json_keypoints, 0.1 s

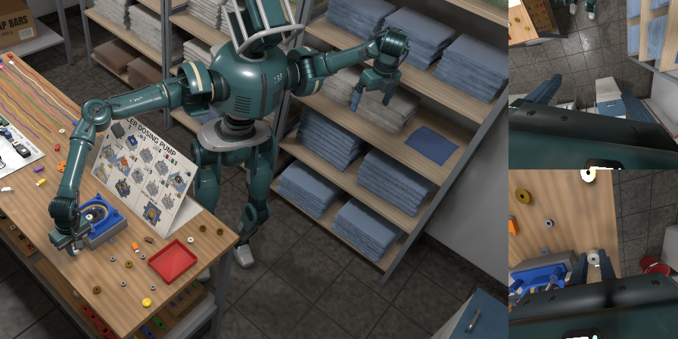R 326 -685 940, 0 0 -100, 43 -90 0, 21. L 397 232 1390, 0 0 -100, 0 100 0, 110. Base. Camera 1213 -626 2206, -59 36 -72, 40 91 12
{"right": {"points": [325.9, -684.8, 1059.9, 317.2, -666.4, 939.9, 334.9, -703.6, 939.9]}, "left": {"points": [397.6, 232.5, 1509.9, 397.3, 297.4, 1389.9, 397.5, 167.4, 1390.0]}, "base": [0.0, 0.0, 0.000]}

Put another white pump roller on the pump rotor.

{"right": {"points": [302.7, -664.6, 1110.0, 295.7, -650.2, 990.0, 309.3, -678.7, 989.9]}, "left": {"points": [397.5, 232.4, 1510.0, 397.2, 297.3, 1389.9, 397.4, 167.3, 1390.0]}, "base": [-0.1, -0.1, 0.000]}
